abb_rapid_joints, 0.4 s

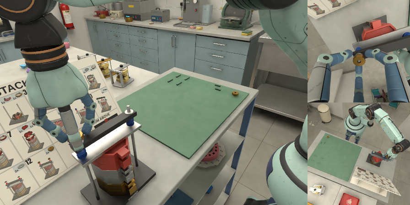R joints -54 37 54 -6 84 -167, 364 491 226, 0 0 -100, -75 -66 0, 33, tips 0 -25 147, 21 13 147, -21 13 147. Torso joints 280. Base. Camera 49 588 476, 59 -61 -53, -74 -67 -5
MoveAbsJ [-54.4,37.4,54.5,-6.1,83.6,-166.5], vmax, fine, tool0;
g_MoveTo 33.5;
Set_thumb [0.0,-24.7,146.5];
Set_index [21.3,12.6,146.5];
Set_middle [-21.3,12.6,146.6];
Set_torso [280.0];
Set_base [0.0,0.0,0.0];

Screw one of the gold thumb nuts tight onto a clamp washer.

MoveAbsJ [-54.5,37.4,53.8,-6.1,84.3,-161.1], vmax, fine, tool0;
g_MoveTo 22.4;
Set_thumb [0.0,-17.5,146.5];
Set_index [15.5,9.0,146.6];
Set_middle [-19.0,10.5,146.9];
Set_base [-0.2,0.0,0.0];
